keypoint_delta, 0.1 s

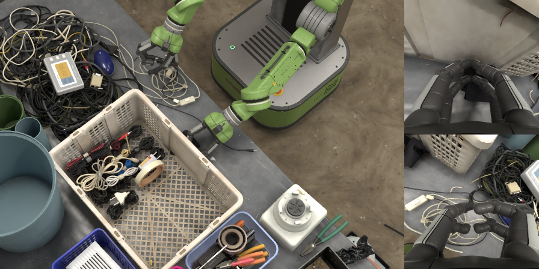R -135 1701 971, -44 74 -51, -90 -33 29, 0, tips 0 0 147, 18 11 108, -18 11 108, -18 -11 108. L -20 1765 738, -77 44 -47, -62 -33 71, 0, tips 18 4 148, 18 -7 148, -18 -8 148, -18 7 148. Camera 1795, 1 91 41, 100 -1 0

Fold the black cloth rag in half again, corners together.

R500500500i500500500m500500500r500500500 L503502503499500500499500500t500486493i500521490m500519491r500480490
